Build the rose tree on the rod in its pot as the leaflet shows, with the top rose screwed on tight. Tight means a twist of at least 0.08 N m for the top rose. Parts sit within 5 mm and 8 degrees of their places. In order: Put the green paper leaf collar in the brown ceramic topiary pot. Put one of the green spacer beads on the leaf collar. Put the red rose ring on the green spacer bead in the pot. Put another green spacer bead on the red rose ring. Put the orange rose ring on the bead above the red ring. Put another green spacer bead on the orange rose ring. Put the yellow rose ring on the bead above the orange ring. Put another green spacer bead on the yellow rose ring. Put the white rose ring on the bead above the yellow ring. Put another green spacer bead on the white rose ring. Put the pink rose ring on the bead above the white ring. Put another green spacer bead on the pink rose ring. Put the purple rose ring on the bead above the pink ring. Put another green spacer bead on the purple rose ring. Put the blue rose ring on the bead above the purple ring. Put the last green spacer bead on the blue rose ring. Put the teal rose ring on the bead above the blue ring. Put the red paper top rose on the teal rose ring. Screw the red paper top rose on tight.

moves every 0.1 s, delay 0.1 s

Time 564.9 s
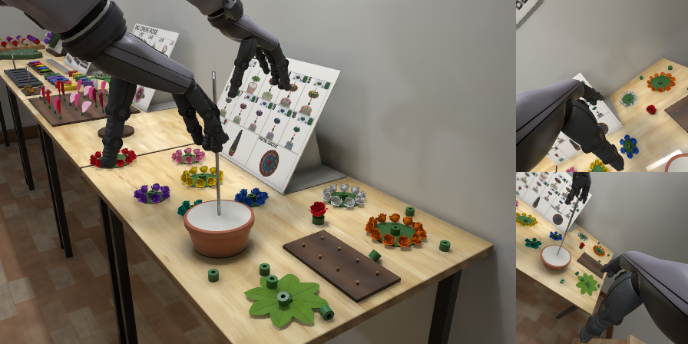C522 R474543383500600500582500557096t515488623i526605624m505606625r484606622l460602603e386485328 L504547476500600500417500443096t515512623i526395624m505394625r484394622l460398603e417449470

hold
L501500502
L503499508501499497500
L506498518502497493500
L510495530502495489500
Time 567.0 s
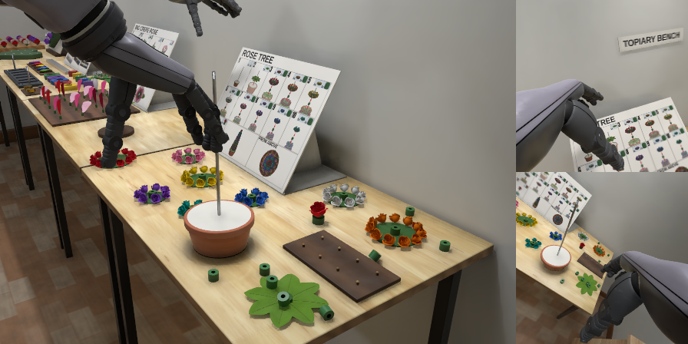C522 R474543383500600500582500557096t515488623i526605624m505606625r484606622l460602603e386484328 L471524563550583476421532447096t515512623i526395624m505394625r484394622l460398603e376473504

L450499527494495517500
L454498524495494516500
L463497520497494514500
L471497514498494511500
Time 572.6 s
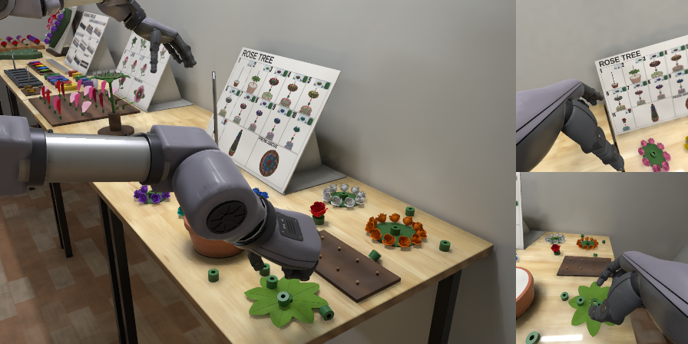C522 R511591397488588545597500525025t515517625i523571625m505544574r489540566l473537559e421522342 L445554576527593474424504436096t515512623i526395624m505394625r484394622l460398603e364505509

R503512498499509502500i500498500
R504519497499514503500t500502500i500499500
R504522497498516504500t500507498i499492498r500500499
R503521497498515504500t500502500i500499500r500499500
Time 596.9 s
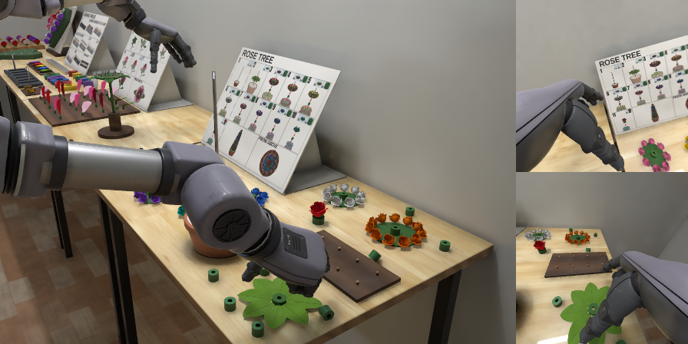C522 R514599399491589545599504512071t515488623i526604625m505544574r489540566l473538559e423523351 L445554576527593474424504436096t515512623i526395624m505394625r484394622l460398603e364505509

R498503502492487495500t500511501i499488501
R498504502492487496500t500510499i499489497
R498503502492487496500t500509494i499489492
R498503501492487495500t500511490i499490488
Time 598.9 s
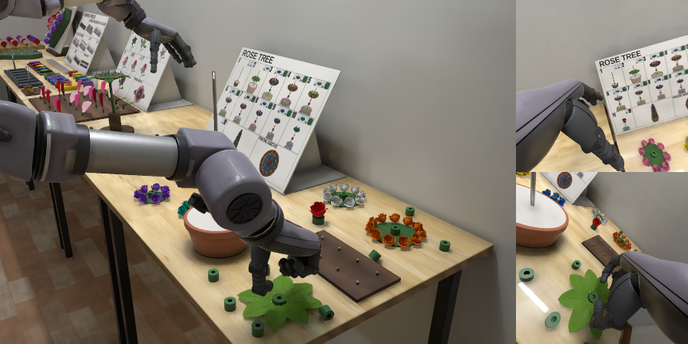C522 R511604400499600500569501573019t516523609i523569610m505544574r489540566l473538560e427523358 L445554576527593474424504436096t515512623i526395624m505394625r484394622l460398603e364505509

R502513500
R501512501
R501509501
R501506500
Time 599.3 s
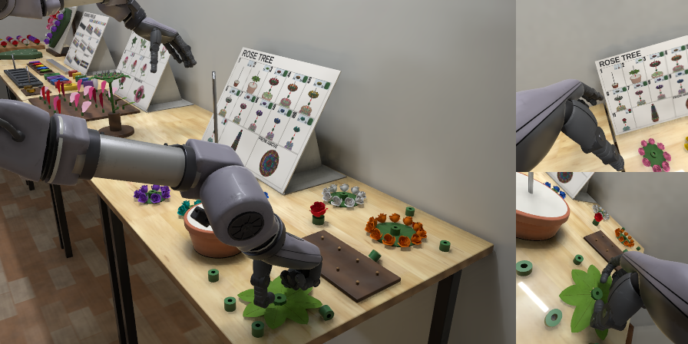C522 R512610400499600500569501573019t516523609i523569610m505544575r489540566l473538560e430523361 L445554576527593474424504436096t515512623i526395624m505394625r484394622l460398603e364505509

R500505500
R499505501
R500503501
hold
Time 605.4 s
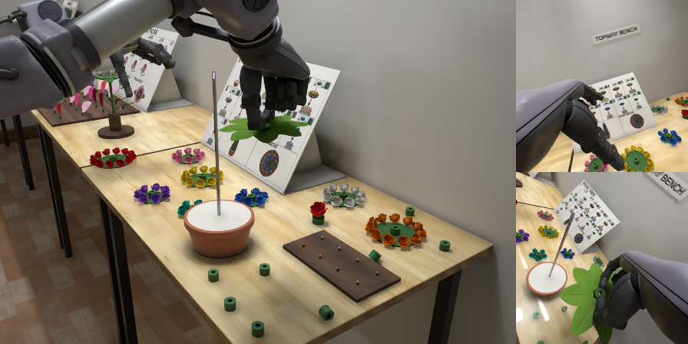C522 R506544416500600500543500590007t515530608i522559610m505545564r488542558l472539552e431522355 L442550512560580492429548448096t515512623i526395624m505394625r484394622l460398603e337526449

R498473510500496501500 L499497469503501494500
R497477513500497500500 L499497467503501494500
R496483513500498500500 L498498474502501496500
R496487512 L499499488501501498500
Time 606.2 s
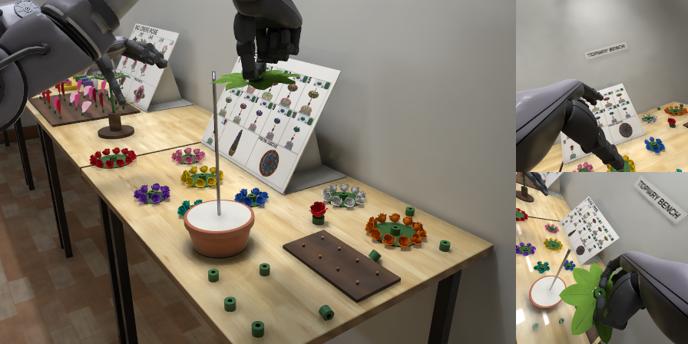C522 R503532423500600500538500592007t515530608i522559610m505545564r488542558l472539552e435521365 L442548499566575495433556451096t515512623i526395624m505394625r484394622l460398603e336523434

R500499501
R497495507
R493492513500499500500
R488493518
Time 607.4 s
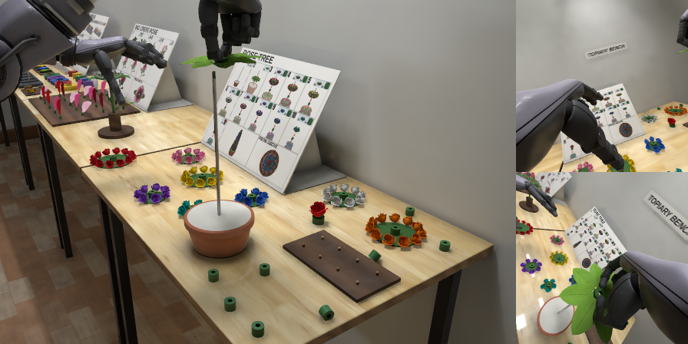C522 R490528441500600500537500593007t515530609i522559610m505545564r488542558l472539552e418520396 L442548499566575495433556451096t515512623i526395624m505394625r484394622l460398603e336523434

hold
R495502502500492500500
R492504503500485500500
R492504503500483500500
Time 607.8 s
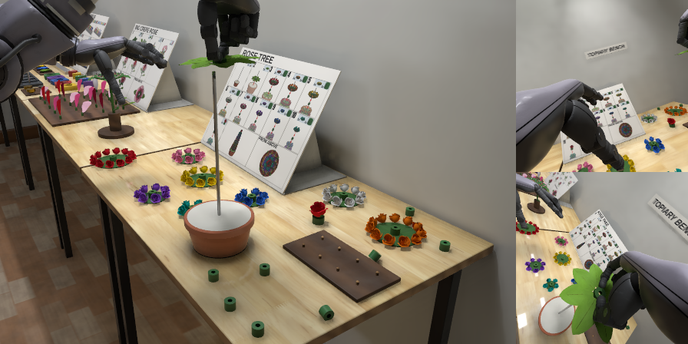C522 R488529442500600500527500596007t515530609i522559610m505545564r488542558l472539552e419520395 L442548499566575495433556451096t515512623i526395624m505394625r484394622l460398603e336523434

R492504503500484501500
R494505502500489501500
R497506501500495500500
R499505500
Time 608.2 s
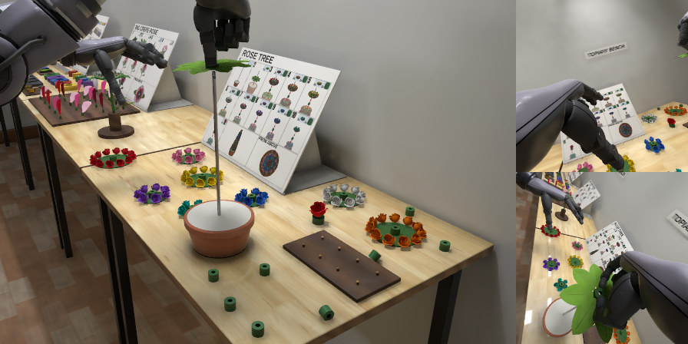C522 R485532443500600499509501600007t515530609i522559610m505545564r488542558l472539552e421520394 L442548499566575495433556451096t515512623i526395624m505394625r484394622l460398603e336523434

hold
hold
R501500501
R502500502
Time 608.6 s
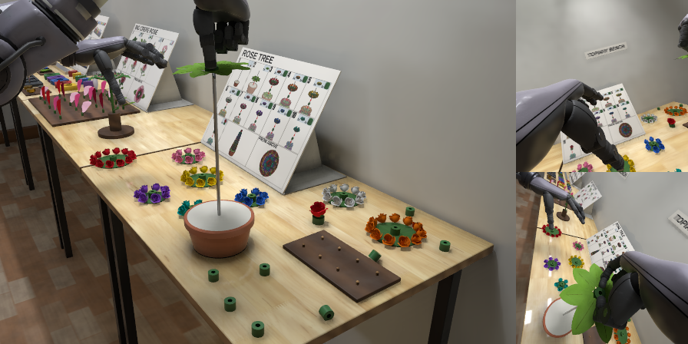C522 R486532443500600499510501600007t515530609i522559610m505545564r488542558l472539552e421520393 L442548499566575495433556451096t515512623i526395624m505394625r484394622l460398603e336523434

hold
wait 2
R501500500
R501501501
R501502500
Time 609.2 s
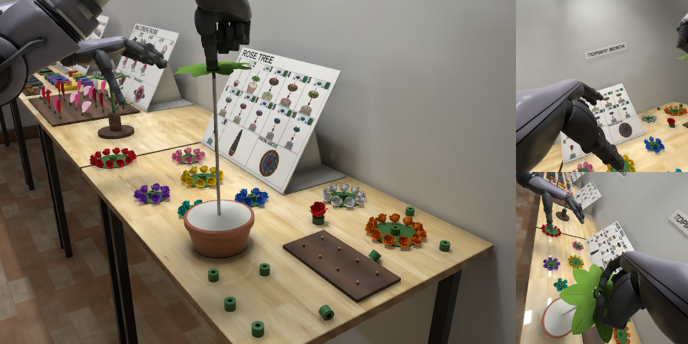C522 R486532444500600499510501600007t515530609i522559610m505545564r488542558l472539552e421520394 L442548499566575495433556451096t515512623i526395624m505394625r484394622l460398603e336523434

R500504499
R500505499
R500505499
hold
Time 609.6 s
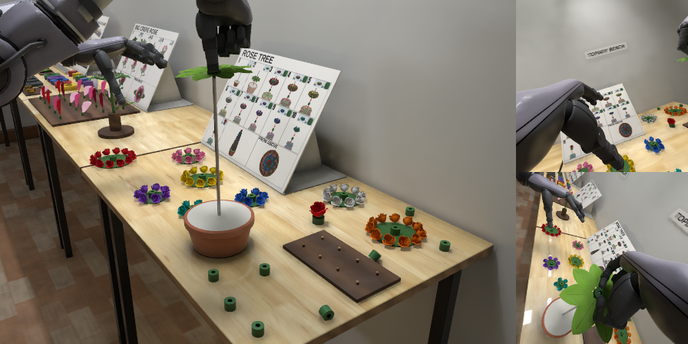C522 R486533443500600499510501600007t515530609i522559610m505545564r488542558l472539552e421520393 L442548499566575495433556451096t515512623i526395624m505394625r484394622l460398603e336523434

R500501500
hold
hold
R500505500
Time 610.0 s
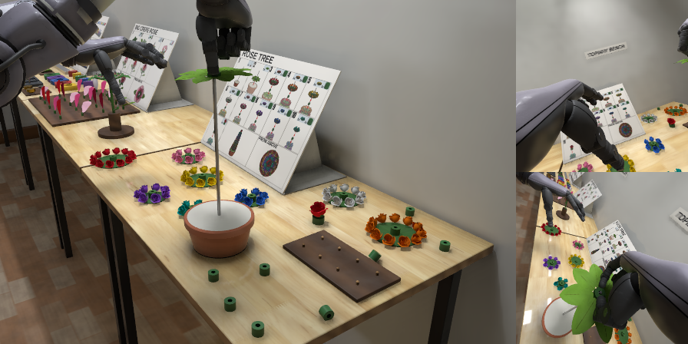C522 R486534443500600499510501600007t515530609i522559610m505545564r488542558l472539552e421521393 L442548499566575495433556451096t515512623i526395624m505394625r484394622l460398603e336523434

R500510500
R499512499
R500511499
hold
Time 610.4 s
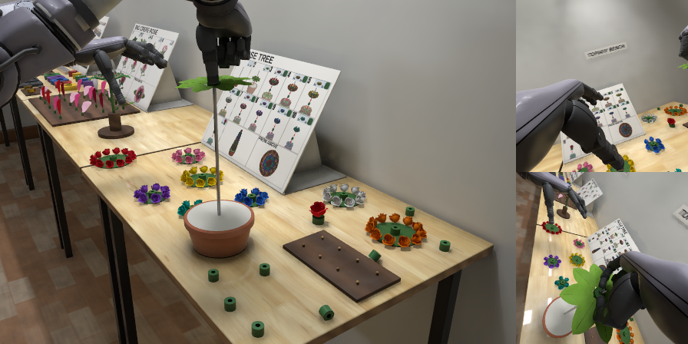C522 R486539443500600500510501600007t515530609i522559610m505545564r488542558l472539552e419521391 L442548499566575495433556451096t515512623i526395624m505394625r484394622l460398603e336523434

R500502499
hold
hold
Rt501504499r500500499
Rt501501503i500499503m500500501
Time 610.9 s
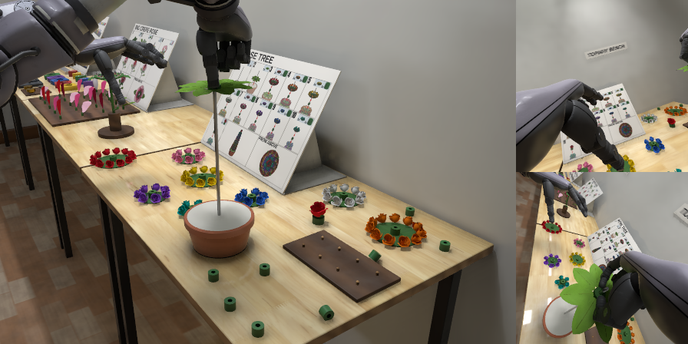C522 R486539443500600500510500600007t515530609i522559610m505545564r488542558l472539552e419521391 L442548499566575495433556451096t515512623i526395624m505394625r484394622l460398603e336523434

Rt500489512i501514514m500499503r500500501
Rt498471516i503534516m500499507r500499504l500499502
Rt500464511i504539509m500499508r500498506l500499504
Rt501470503i503530500m500500506r500498507l500499505
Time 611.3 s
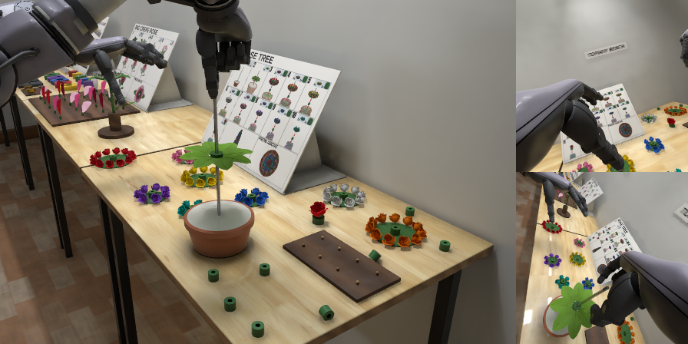C522 R486539443500600499510501600055t514500625i525596627m505543572r489540562l473538555e419521391 L442548499566575495433556451096t515512623i526395624m505394625r484394622l460398603e336523434

Rt501483498m500500504l500499505
Rr500500503
Rt500497499
R503500500t500505501i500499500
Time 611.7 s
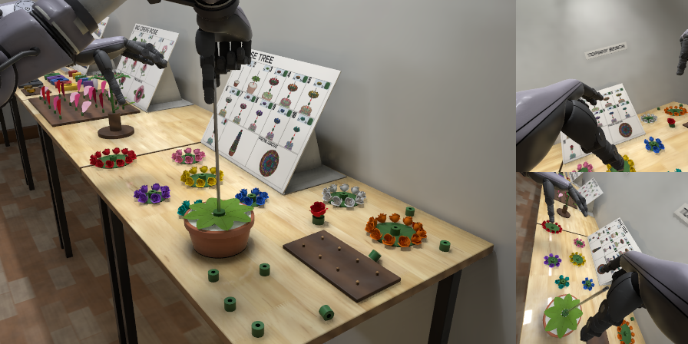C522 R486539443500600499510501600071t515488623i526605625m505543574r489540566l473537559e419521391 L442548499566575495433556451096t515512623i526395624m505394625r484394622l460398603e336523434

R515501498501503502500t500509501i499495501
R528501495501505504500t500512501i499492501
R533501493501506505500t500511500i499491500
R530504491501507505500t500511500i499490500
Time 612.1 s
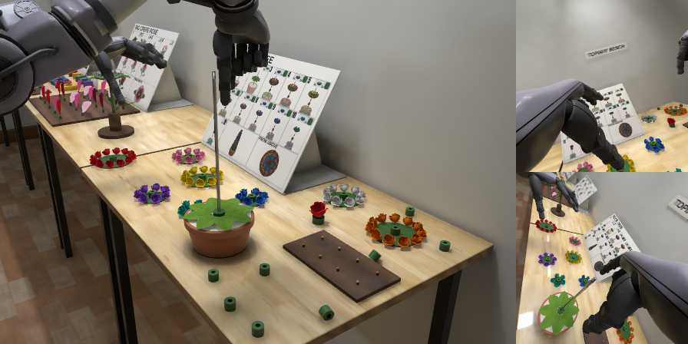C522 R496540441495600501516500599054t515501624i525596626m505543575r489540566l473538559e430520385 L442548499566575495433556451096t515512623i526395624m505394625r484394622l460398603e336523434

R517517483502509507500t500510500i499490500
R504530474503512509500t500511500i499490500
R497537468503514510500t500511500i499489500
R497537469504514510500t500511500i499489500
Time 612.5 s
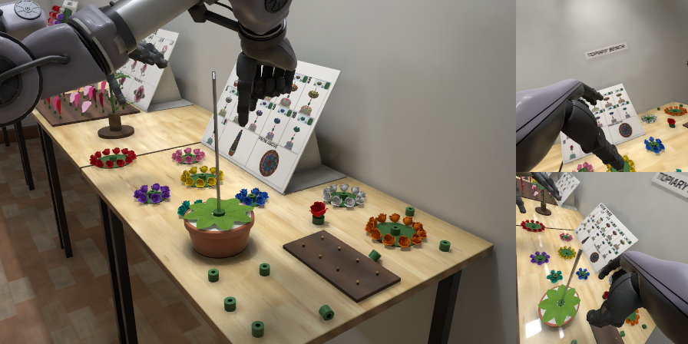C522 R500551431482598506533501595034t515514624i524583626m505543575r489540566l473538559e433522370 L442548499566575495433556451096t515512623i526395624m505394625r484394622l460398603e336523434

R499536470504514509500t500509500i499489500
R499537470503514509500t500506500i499490500
R494541475503512509500t500503499i499493499m500500499r500500499
R489544482503511507500t500497500i500499500m500500499r500501500
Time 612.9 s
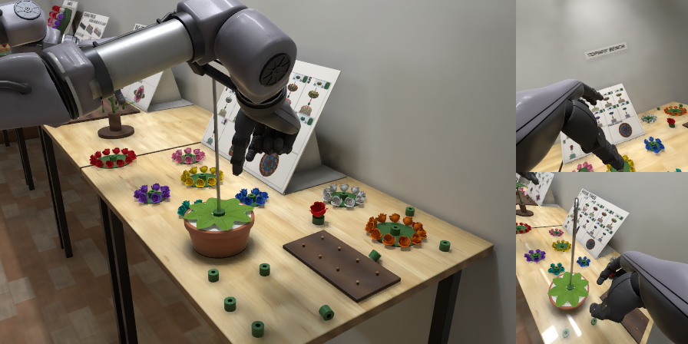C522 R497570419469594517552502585019t515523624i523570625m505544574r489540566l473538559e430522354 L442548499566575495433556451096t515512623i526395624m505394625r484394622l460398603e336523434

R485546489503511506500t499500500i500499500m500500499r500501500
R482546492502510505500t500505499i499494499r500500499
R483544492502510505500t501517497i499484496m500500497r500500497l500500498
R484544491502510505500t500501500i500501500m500500501r500499500l500500501
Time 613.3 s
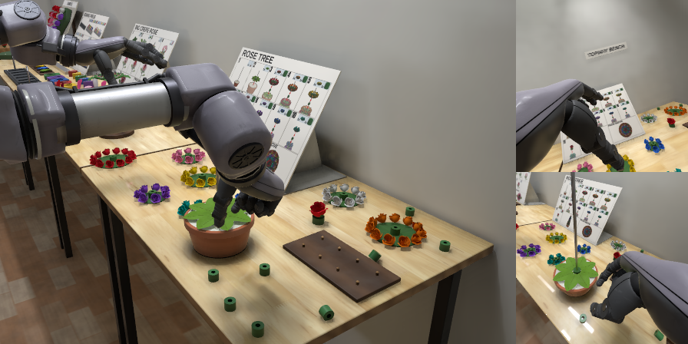C522 R491587415464590524563504577011t515528623i522563624m505544573r489540565l473538559e423523351 L442548499566575495433556451096t515512623i526395624m505394625r484394622l460398603e336523434

R488542493502507503500l500500501
R492536497501504501500
R496529500i500503501
R498521501
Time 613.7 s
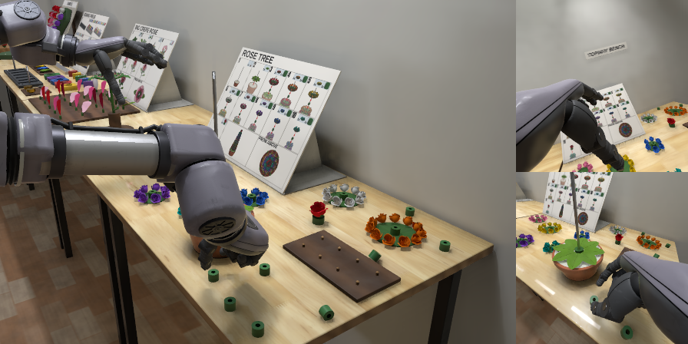C522 R487603414463589529569505572017t515524624i522569625m505543574r489540566l473538560e422524354 L442548499566575495433556451096t515512623i526395624m505394625r484394622l460398603e336523434

R499517501
R499512501500500500500
R499507501
hold
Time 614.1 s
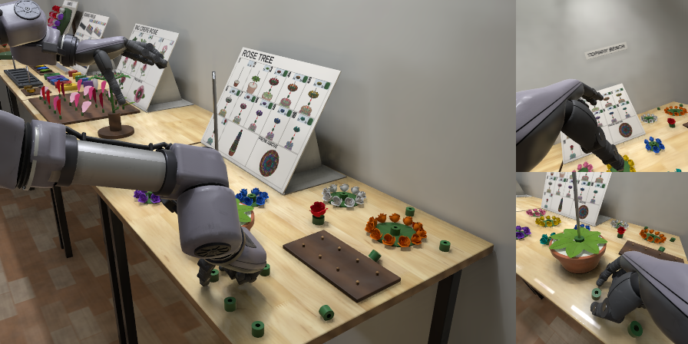C522 R486609414463588529569505572018t515524624i522569626m505544574r489540566l473538560e424524357 L442548499566575495433556451096t515512623i526395624m505394625r484394622l460398603e336523434

hold
R500500500
hold
R501501501
R502503502
Rt500500501
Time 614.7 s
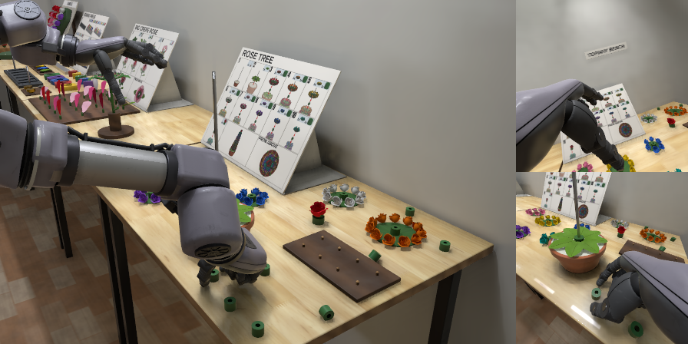C522 R487609414463589528569505572020t516522624i522569626m505544574r489540566l473538560e425524358 L442548499566575495433556451096t515512623i526395624m505394625r484394622l460398603e336523434

hold
Rt499503500
Rt498504500
Rt498506499i500498500
Rt499508499i500495500
Ri500494500
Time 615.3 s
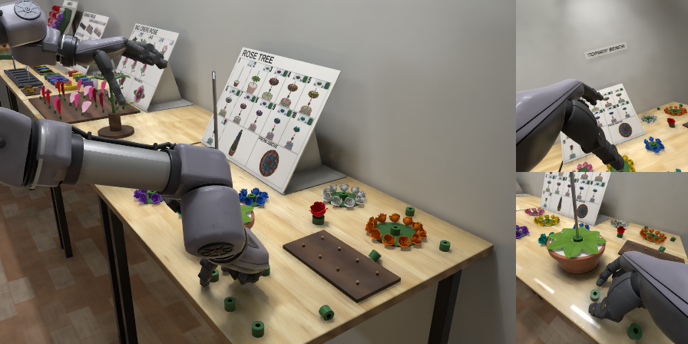C522 R487609414463589528569506572020t516521625i522568626m505544574r489540566l473538560e425524358 L442548499566575495433556451096t515512623i526395624m505394625r484394622l460398603e336523434

Ri500494500
Ri499494500
Rt498507500i499494500
Ri499494500
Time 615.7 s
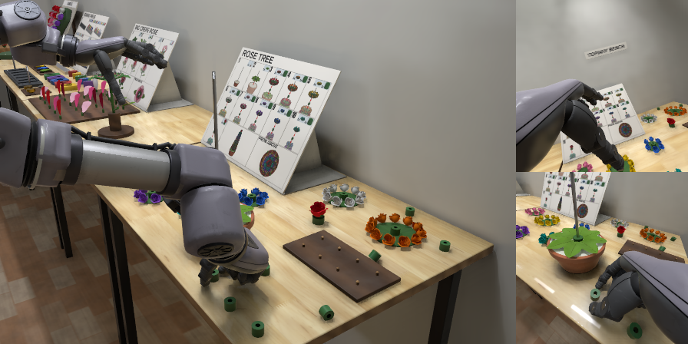C522 R487609414463589528569506572014t517523625i522560626m505544574r489540566l473538560e425524358 L442548499566575495433556451096t515512623i526395624m505394625r484394622l460398603e336523434

Rt498508499i499494499
Rt498511499i499494500
Ri499494500
Rt498511499
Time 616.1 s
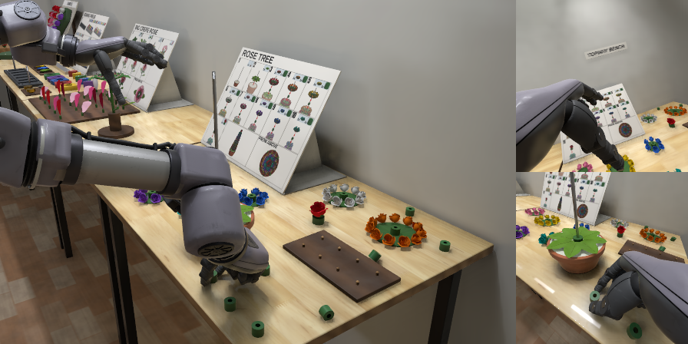C522 R487609414463588528569506572009t517525626i521554626m505544574r489540566l473538560e425524358 L442548498566575495433556451096t515512623i526395624m505394625r484394622l460398603e336523434

Rt498509498
Rt499513497i500493497m500500499r500501499l500500499
Rt499517495i499489495m500500497r500500497l500500497
Rt499519495i499488495
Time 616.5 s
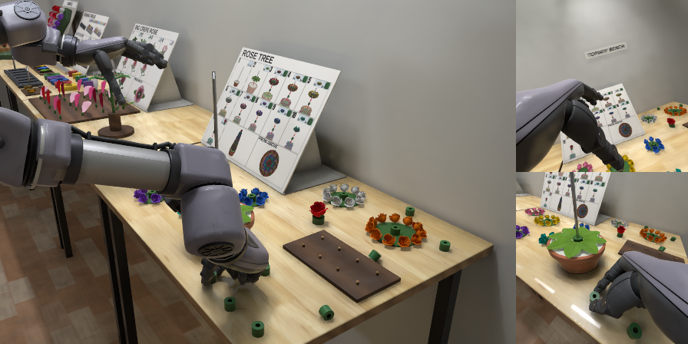C522 R487609414463588528569506572007t517525626i521552626m505544574r489540565l473538559e425524358 L442548499566575495433556451096t515512623i526395624m505394625r484394622l460398603e336523434

Rm500500497r500500497l500500497
Rm500500497r500500497l500500498
Rm500500497l500500498
Rm500500497r500500497l500500498
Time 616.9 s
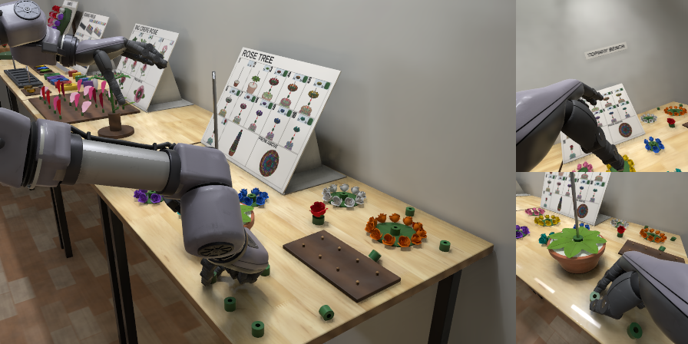C522 R487609414463588528569506572007t517526626i521551626m505544570r489540561l473538556e425524358 L442548499566575495433556451096t515512623i526395624m505394625r484394622l460398603e336523434

hold
Rm500500497r500501497l500501498
hold
Rm500500497r500501498l500501498
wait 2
R501495500m500501498r500502499l500501499
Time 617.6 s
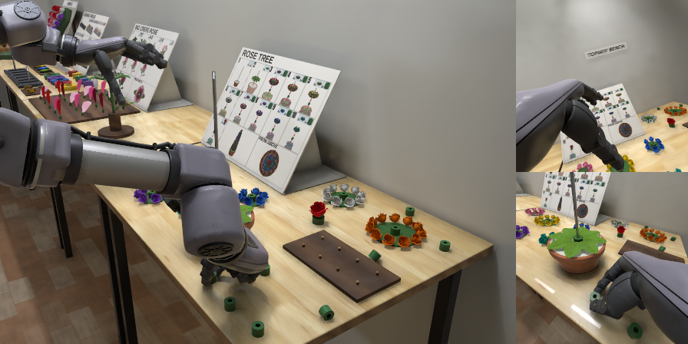C522 R487609414463588528569506572007t517526626i521551626m505544564r488541556l473539552e425524358 L442548499566575495433556451096t515512623i526395624m505394625r484394622l460398603e336523434

R502485500
R505471501500499499500t503515496i499489495l500501499
R507460503500497500500t505510498i500492497
R508455506501497500500t505511498i499490497m500500501r500500501
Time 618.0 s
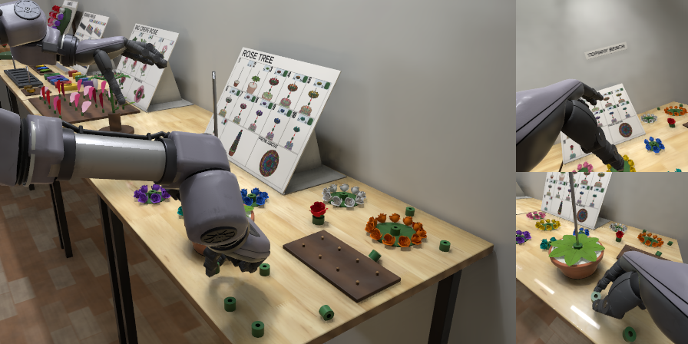C522 R489600415463589528568505573005t513529625i521553626m505545563r488543556l472540551e422524354 L442548499566575495433556451096t515512623i526395624m505394625r484394622l460398603e336523434

R509453508501497500500t504512497i499488495l500500501
R507453507500496501500t503513497i499485494
R507452506500496501500t503514496
R507452506500497500500t503515496m500500499r500500499l500500499
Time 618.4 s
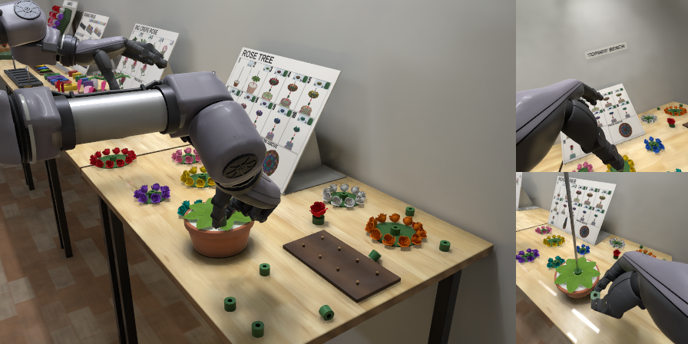C522 R492576418462589526564505577005t515529625i521553626m505545563r488543556l472540552e424523350 L442548499566575495433556451096t515512623i526395624m505394625r484394622l460398603e336523434

R506452508500497500500
R506452511500496501500
R506452513501496501500
R506451514501496500500
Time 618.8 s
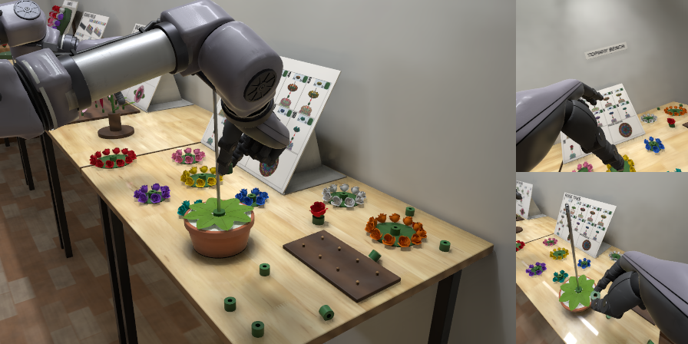C522 R494557422461589524560505580005t515529625i521553626m505545563r488543556l472540551e430521351 L442548499566575495433556451096t515512623i526395624m505394625r484394622l460398603e336523434

R505453514500496500500
R505452515500497501500
R504454516500497501500
R499459522
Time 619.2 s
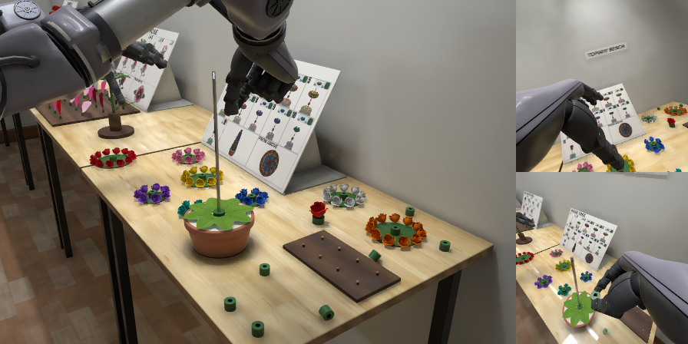C522 R497536428460589522556505582005t515529625i521553626m505545563r488543555l472540551e439519357 L442548499566575495433556451096t515512623i526395624m505394625r484394622l460398603e336523434

R493466529
R488480528
R486494522t505515496i499485494
R486501518t504513497i499487495
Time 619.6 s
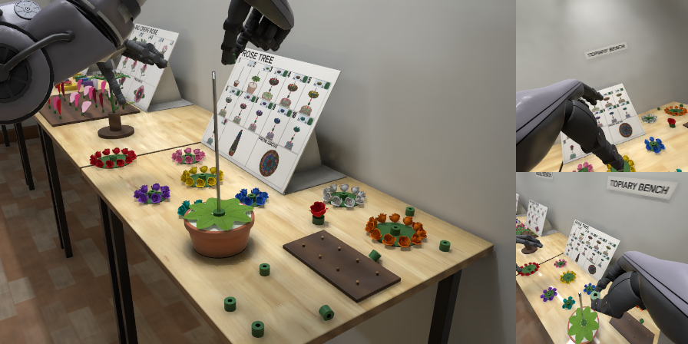C522 R492524440459589522555505583005t516529625i521553626m505545563r488543555l472540551e437519374 L442548499566575495433556451096t515512623i526395624m505394625r484394622l460398603e336523434

R488504515t503510498i499490497r500500501
R493507509t501508498i499491497m500500502r500499502l500500502
R497509503i499490496m500500503
R499506500r500499502l500499502
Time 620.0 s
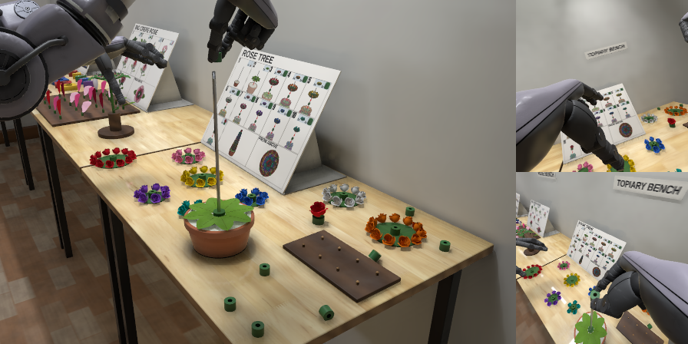C522 R489526444459588522555505583006t516527625i521553626m505545564r488542557l472540551e432521380 L442548499566575495433556451096t515512623i526395624m505394625r484394622l460398603e336523434

Rt502511498i499493498m500500502
hold
hold
R500501499
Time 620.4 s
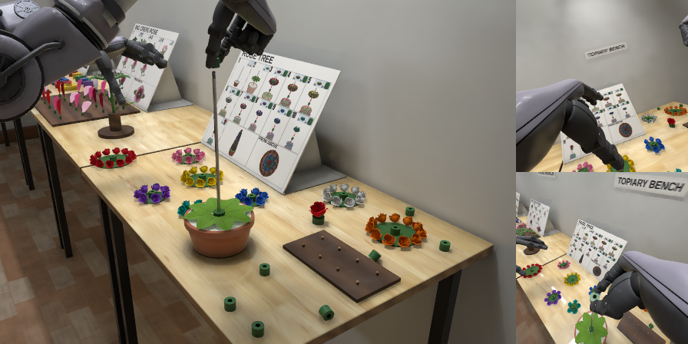C522 R489527444459588522555505583007t516526626i521551626m505545566r488542558l473539553e432521380 L442548499566575495433556451096t515512623i526395624m505394625r484394622l460398603e336523434

R499502499
R499502500
R499503501
R499504500
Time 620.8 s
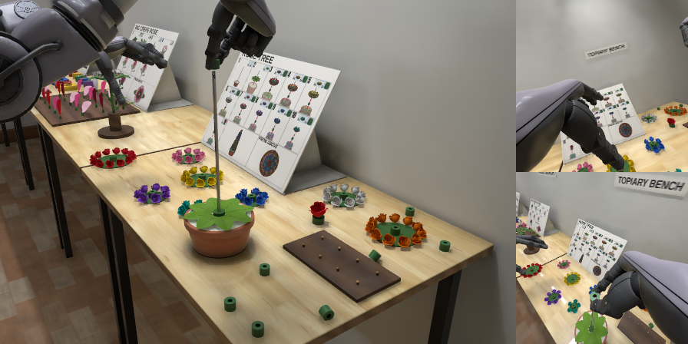C522 R488528444459589522555505583007t516526626i521551626m505545566r488542558l473539553e431521380 L442548499566575495433556451096t515512623i526395624m505394625r484394622l460398603e336523434

R500504500
R500505500
R500505500
R500505499
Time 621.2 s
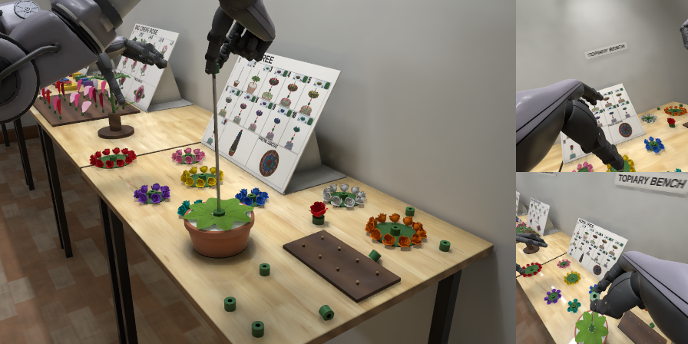C522 R488530444459589522555505583007t516526626i521551626m505545566r488542558l473539553e431521379 L442548499566575495433556451096t515512623i526395624m505394625r484394622l460398603e336523434

R500505499
hold
R500501500
hold
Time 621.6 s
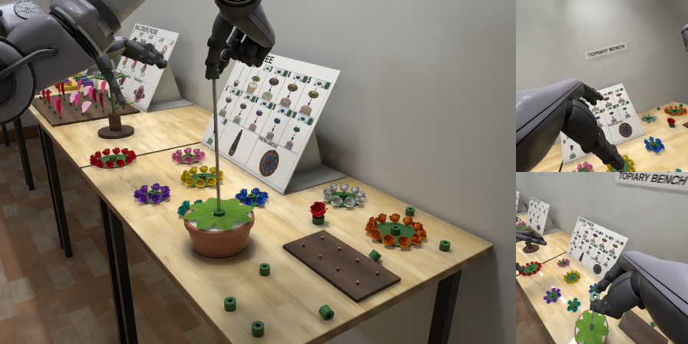C522 R488532444459589522555505583007t516526626i521551626m505545566r488542558l473539553e430521379 L442548499566575495433556451096t515512623i526395624m505394625r484394622l460398603e336523434

hold
R500510501
R500521501
R499530500
R499536500t502513497r500500501l500500501
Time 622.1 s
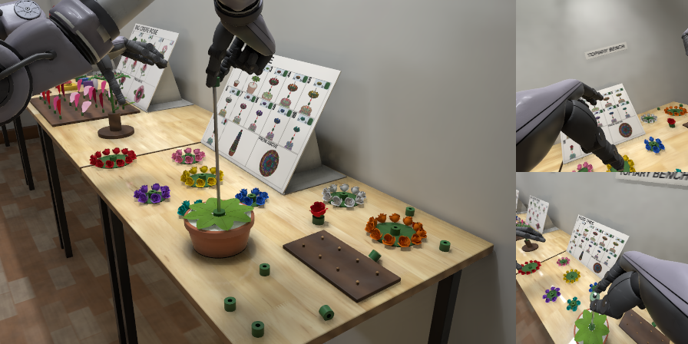C522 R488540444459588522555505583007t516526626i521551626m505545566r488542558l473539553e428522378 L442548499566575495433556451096t515512623i526395624m505394625r484394622l460398603e336523434

R499539501
R498541501t503514497i499492497
R498540501t503515496i499491496m500500499r500500499l500501499
R498542500t503516496i499490496m500500498r500501498l500501498
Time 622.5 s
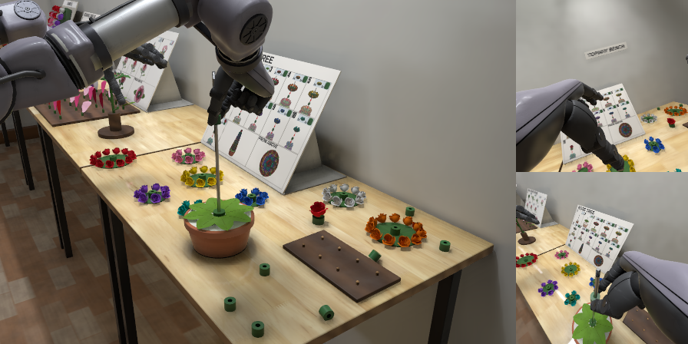C522 R488555444459588521555506583006t516527626i521551626m505545566r488542559l473539554e424523376 L442548499566575495433556451096t515512623i526395624m505394625r484394622l460398603e336523434

R499543500t504517495i499489495
R499542499t504518495i499488495m500500498r500501498
R498542499l500500499
R498539498
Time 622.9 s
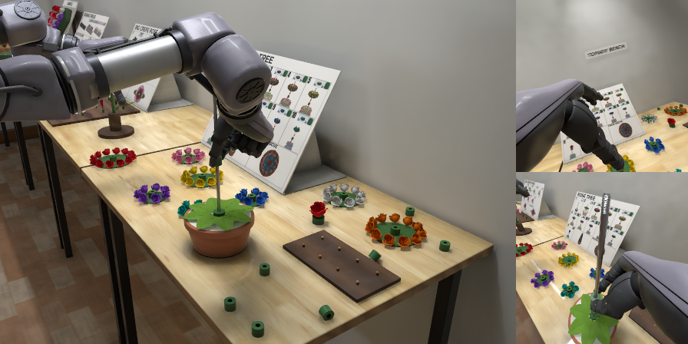C522 R488574444459588522555505583006t516527625i521551626m505545564r488543557l472540552e424524376 L442548499566575495433556451096t515512623i526395624m505394625r484394622l460398603e336523434

R498525498
hold
R499501500
Rt503510498i499488495
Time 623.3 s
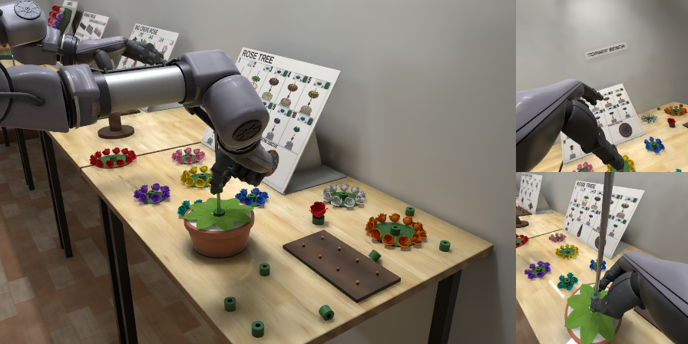C522 R488582443459588522555505583005t516529625i521554627m505545563r488543556l472540551e425523376 L442548499566575495433556451096t515512623i526395624m505394625r484394622l460398603e336523434

R499502500t501508499i499491497m500500501l500500501
R500508502m500500502r500499501
R500516503t502509498i499489496r500499502
R501519504t503511497i499487495
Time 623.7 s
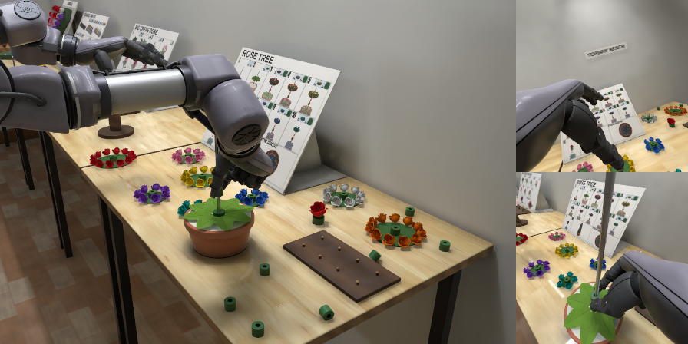C522 R488586444459588522555505583006t515528625i521553626m505545565r488542557l472540552e426523377 L442548499566575495433556451096t515512623i526395624m505394625r484394622l460398603e336523434

R500517505t503510498i499490496
R500510504t503513497i499490496
Rt504515496m500500499r500500499
Rt504517496i499490496m500500498r500501498l500500499
